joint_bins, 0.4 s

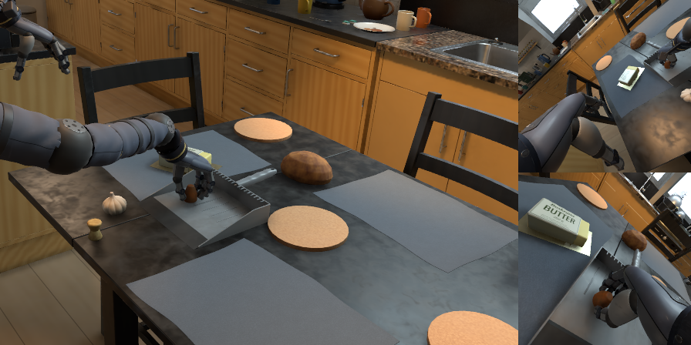R joints 63 12 -74 44 -137 47 -140, 733 -104 27, 0 0 -100, 100 4 0, 26, tips 15 26 124, 22 67 125, 4 67 125, -12 61 122, -28 63 109. L joints 61 46 -46 122 49 -101 54, 515 209 278, 0 0 -100, -100 0 0, 96, tips 15 12 123, 21 -106 124, 4 -106 125, -13 -107 122, -28 -104 102. Torso joints 680. Camera 3 -1147 711, 61 66 -44, 76 -65 7

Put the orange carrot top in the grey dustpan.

128 128 128 127 128 128 128 90 127 118 130 128 136 129 128 134 129 128 131 128 128 132 128 128 128 128 128 128 128 128 255 128 128 128 128 128 128 128 128 128 128 128 128 128 128 128 128
